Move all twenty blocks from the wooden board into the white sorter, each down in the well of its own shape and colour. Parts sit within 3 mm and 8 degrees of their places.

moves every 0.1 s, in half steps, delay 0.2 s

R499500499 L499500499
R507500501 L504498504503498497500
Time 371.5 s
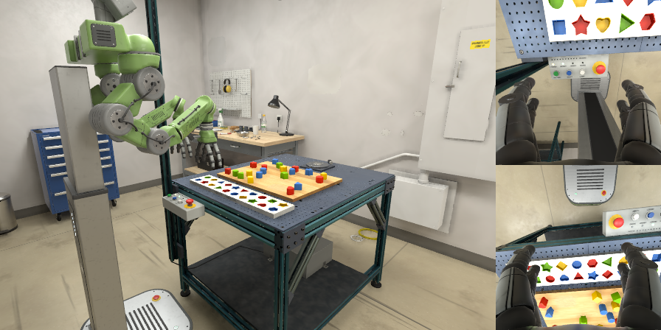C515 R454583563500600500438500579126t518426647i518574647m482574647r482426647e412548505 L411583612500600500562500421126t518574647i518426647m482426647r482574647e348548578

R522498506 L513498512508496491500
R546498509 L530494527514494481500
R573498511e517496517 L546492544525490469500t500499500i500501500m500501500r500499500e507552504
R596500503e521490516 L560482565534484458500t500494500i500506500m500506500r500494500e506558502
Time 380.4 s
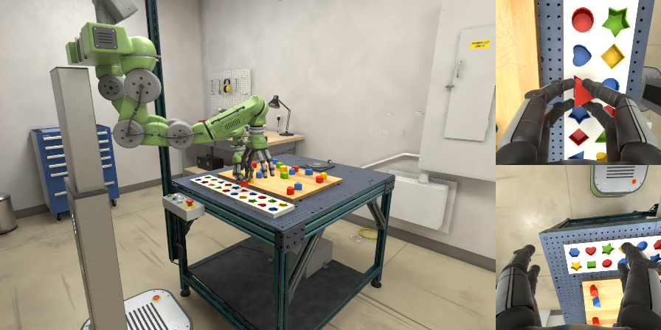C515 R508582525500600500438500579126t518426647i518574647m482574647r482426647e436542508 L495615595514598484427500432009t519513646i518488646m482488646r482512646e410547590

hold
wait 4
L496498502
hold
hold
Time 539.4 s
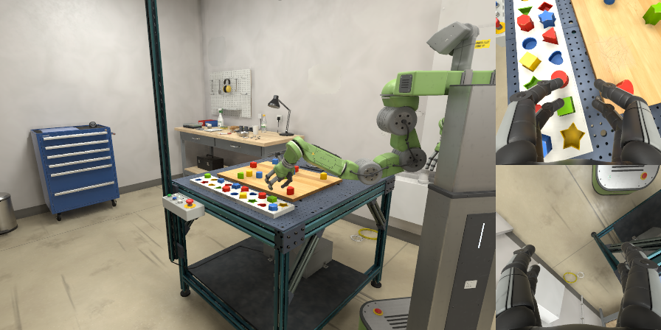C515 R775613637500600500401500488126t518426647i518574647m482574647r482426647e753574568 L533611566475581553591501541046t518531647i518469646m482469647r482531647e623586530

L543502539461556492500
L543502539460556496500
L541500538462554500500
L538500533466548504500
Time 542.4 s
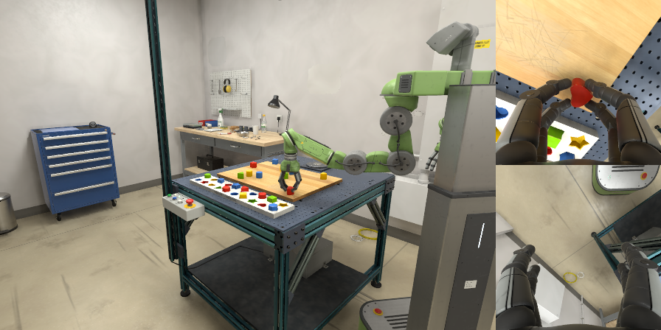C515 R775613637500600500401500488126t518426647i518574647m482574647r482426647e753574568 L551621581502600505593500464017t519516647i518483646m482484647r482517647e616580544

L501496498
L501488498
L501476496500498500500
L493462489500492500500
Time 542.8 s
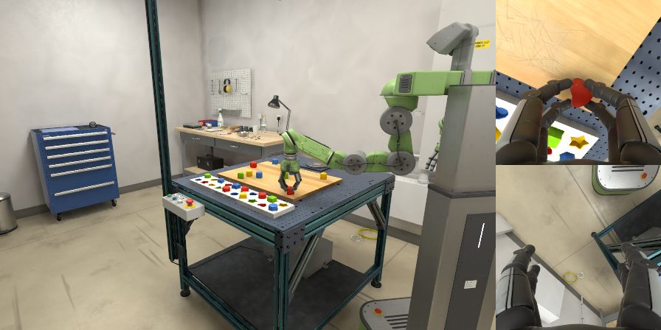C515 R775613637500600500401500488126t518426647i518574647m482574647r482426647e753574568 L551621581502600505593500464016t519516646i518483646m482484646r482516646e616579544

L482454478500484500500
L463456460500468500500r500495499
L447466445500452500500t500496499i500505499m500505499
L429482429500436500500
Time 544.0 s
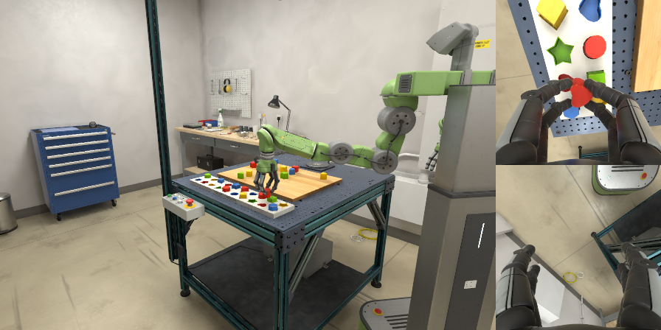C515 R775613637500600500401500488126t518426647i518574647m482574647r482426647e753574568 L519614549498600505581499559016t518516646i518483646m482484646r482517646e595566536

L498514496
L503506500
hold
hold
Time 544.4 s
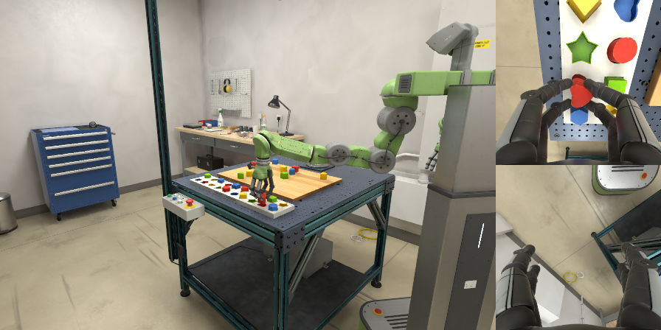C515 R775613637500600500401500488126t518426647i518574647m482574647r482426647e753574568 L515619545497600504573499568015t519515646i518483646m482484646r482516646e593567535

hold
L501498498
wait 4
L502502501500504500500
L500506503499508502500
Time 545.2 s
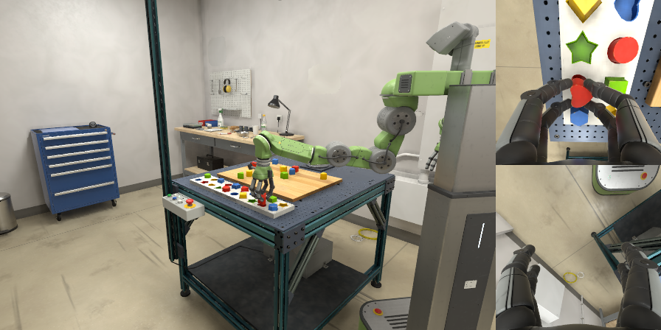C515 R775613637500600500401500488126t518426647i518574647m482574647r482426647e753574568 L515619545497600504573500568015t519515646i518483646m482484646r482516646e593568535

L500506503
L501508498
L502510497
L502510497
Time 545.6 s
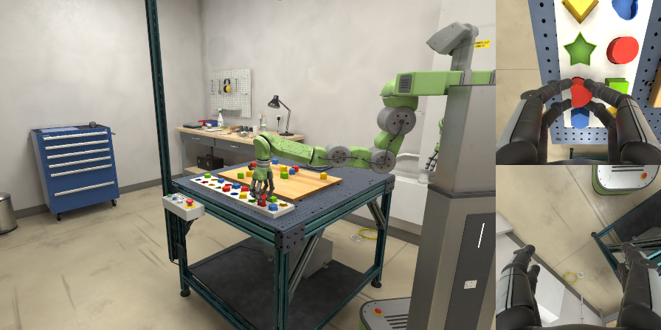C515 R775613637500600500401500488126t518426647i518574647m482574647r482426647e753574568 L515620546496600504576501565015t519515646i518483646m482484646r482516646e593569535

L501512498
L501512498
L503508500
L503506500
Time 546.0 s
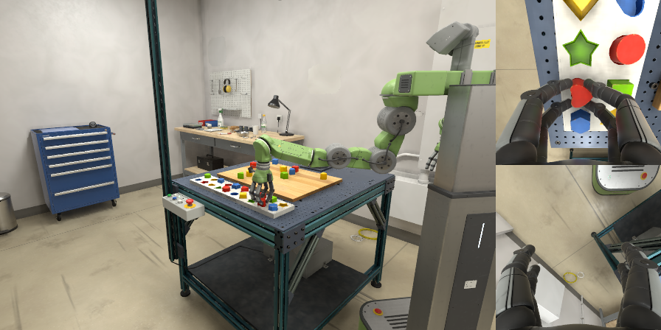C515 R775613637500600500401500488126t518426647i518574647m482574647r482426647e753574568 L515624546496600504576500565015t519515646i518484646m482484646r482516646e593570535

hold
hold
hold
Lt500498499i500503499m500503499r500497499e494514501
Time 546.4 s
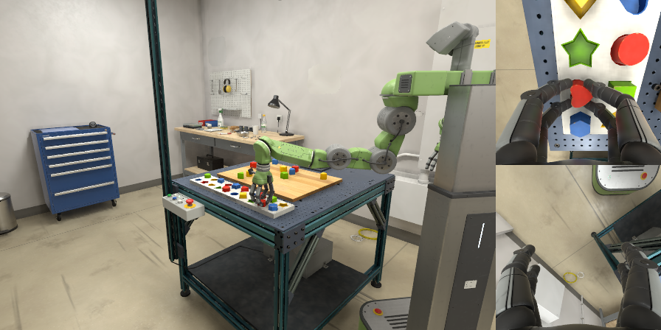C515 R775613637500600500401500488126t518426647i518574647m482574647r482426647e753574568 L515625546496600504576501565015t519515646i518484646m482484646r482516646e593571535

Lt500499500i500501500m500501500r500499500
Lt500501500i500499500m500499500r500501500
Lt500502500i500498500m500498500r500502500
Lt500503500i500498500m500497500r500503500
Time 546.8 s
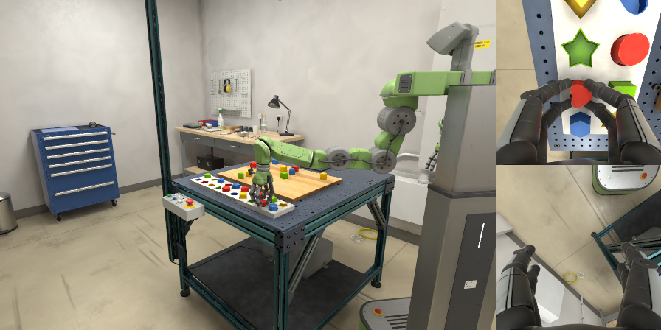C515 R775613637500600500401500488126t518426647i518574647m482574647r482426647e753574568 L515625546496600504576501565017t519515646i518483646m482483646r482517646e593572535

Lt500503500i500497500m500497500r500503500
Lt500508500i500493500m500493500r500508500
Lr500506500
Lt500506500m500495500
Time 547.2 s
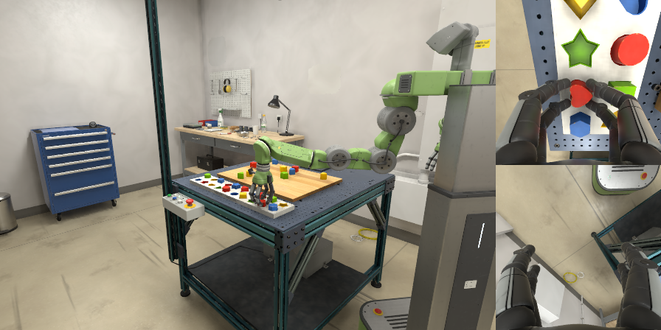C515 R775613637500600500401500488126t518426647i518574647m482574647r482426647e753574568 L515625546496600504576501565026t519520646i518479646m482479646r482521646e593572535

hold
L502492497
L502482497r500501500
L503468500e497490500
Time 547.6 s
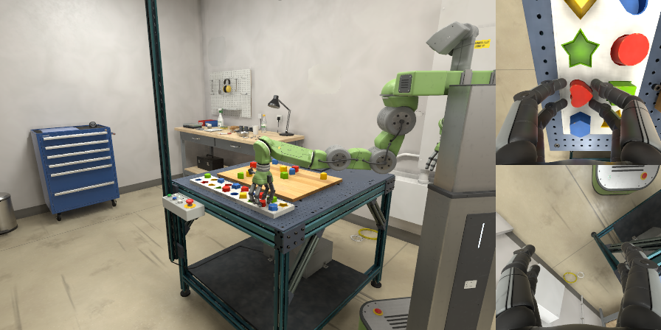C515 R775613637500600500401500488126t518426647i518574647m482574647r482426647e753574568 L515625546496600504576501565036t519526646i518474646m482475646r482525646e593572535

L506454502500502500500e496484502
L516450512500506500500t500504500i500496500m500496500r500504500
L530456529500512500500
L552472551501520498500
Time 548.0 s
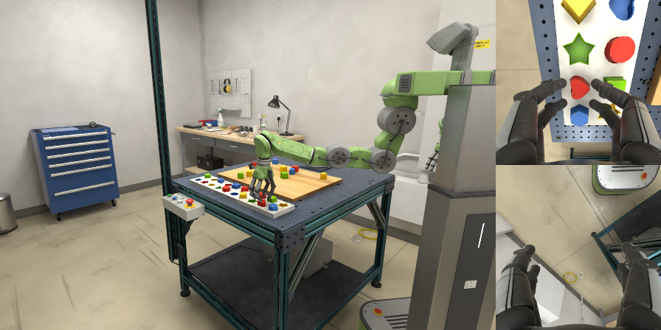C515 R775613637500600500401500488126t518426647i518574647m482574647r482426647e753574568 L516616547496600504577501564038t519527646i518474646m482474646r482527646e594569536

L571484571501528498500
L585494585500534497500
L592498593500536497500
L595500596501538498500
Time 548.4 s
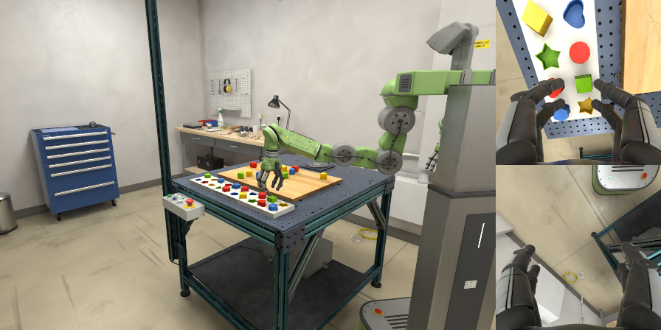C515 R775613637500600500401500488126t518426647i518574647m482574647r482426647e753574568 L529612561496600504588501548044t519530646i518470646m482470646r482530646e604569540

L596502594501538498500
L595500596500538497500
L595500596500538497500
L595500596501538496500
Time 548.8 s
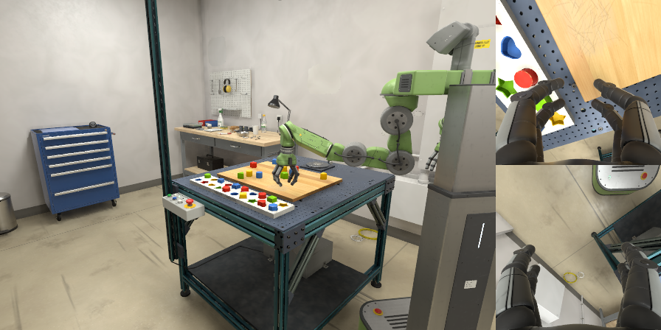C515 R775613637500600500401500488126t518426647i518574647m482574647r482426647e753574568 L547612579497600505597501526044t519530646i518470646m482470646r482530646e614570543

L595500596502538497500
L594500597501540498500
L594500597501538498500
L595500596501538498500
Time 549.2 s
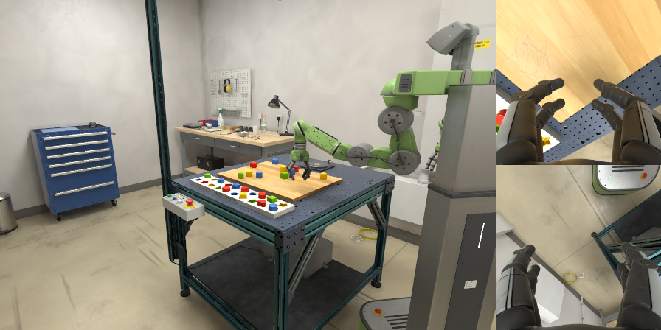C515 R775613637500600500401500488126t518426647i518574647m482574647r482426647e753574568 L567612599499600505600501498044t519530646i518470646m482470646r482530646e623572548

L595500596500538497500
L595500596500538497500
L594500594501538498500
L589500591504536498500
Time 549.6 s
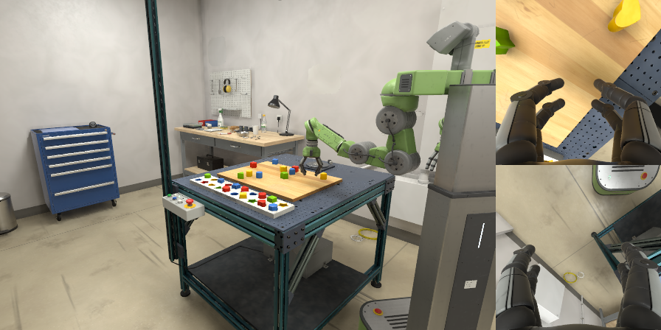C515 R775613637500600500401500488126t518426647i518574647m482574647r482426647e753574568 L589612622501600504594500467044t519530646i518470646m482470646r482530646e628571557

L578500579502532497500
L561502561501524498500
L540504539503516500500
L522504520503510500500
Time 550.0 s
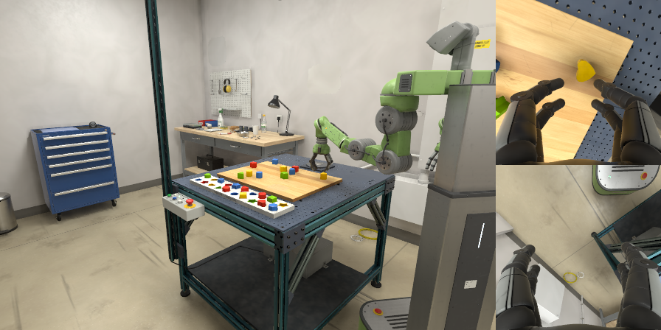C515 R776613638500600500401500488126t518426647i518574647m482574647r482426647e753574568 L604613638503600504585499448044t519530646i518470646m482470646r482530646e631570565

hold
Le496526512
hold
hold
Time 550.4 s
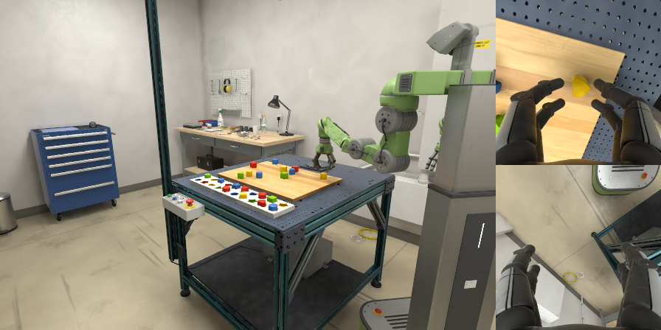C515 R776613637500600500401500488126t518426647i518574647m482574647r482426647e753574568 L608613642503600504582500443044t519530646i518470646m482470646r482530646e632570569

Le497518510
Le497518510
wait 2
L500514497
L501526496500498500500
L501530496
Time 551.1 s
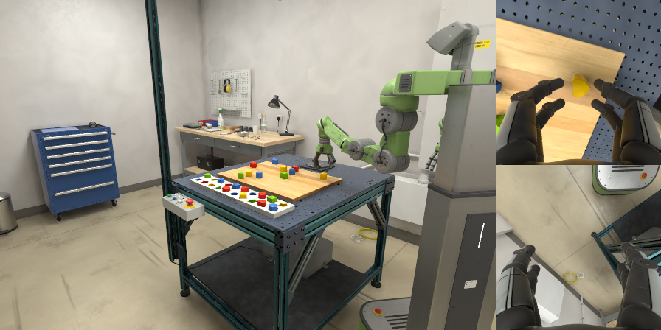C515 R776613637500600500401500488126t518426647i518574647m482574647r482426647e753574568 L608613642503600504582500443044t519530646i518470646m482470646r482530646e632571569

L500528497
L500520497
L500512497t500497500i500502500m500502500r500498500
L500506497t500492500i500508500m500508500r500492500
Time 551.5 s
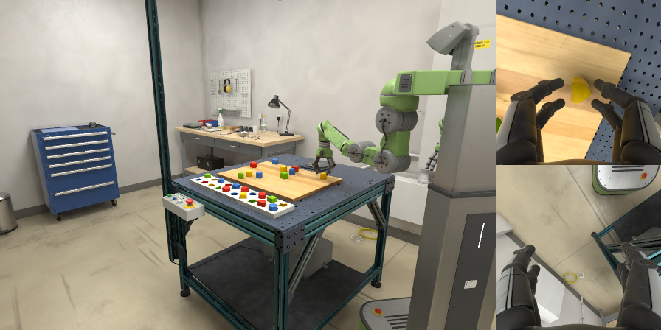C515 R776613637500600500401500488126t518426647i518574647m482574647r482426647e753574568 L608619642503600504583500444044t519530646i518470646m482470646r482530646e632574568

L500504497t500488500i500511500m500511500r500488500
Lt500489500i500511500m500511500r500489500
Lt500497499i500505499m500505499r500496499
Lt500499500i500501500m500501500r500499500
